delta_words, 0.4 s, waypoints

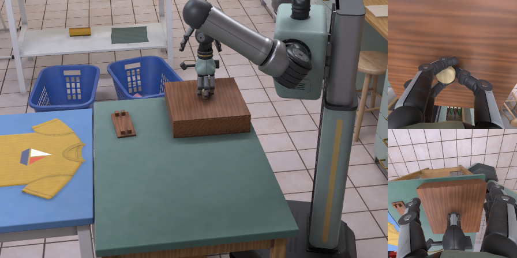R 19 980 2280, -1 100 0, 99 1 14, 126, tips 0 -76 145, 23 74 147, 0 74 147, -23 74 147. L 34 1100 2111, 0 100 -7, -10 7 99, 21, tips 0 9 142, 23 2 143, 0 -30 146, -23 -1 144. Base. Camera 1191, 0 51 86, 100 1 0

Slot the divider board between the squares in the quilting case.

R right 0t500500501i500500500m500500500r500499500 L right 1 near 1 tipaway 0 open 46t500532502i500461502m500483501r500461501 B500500500
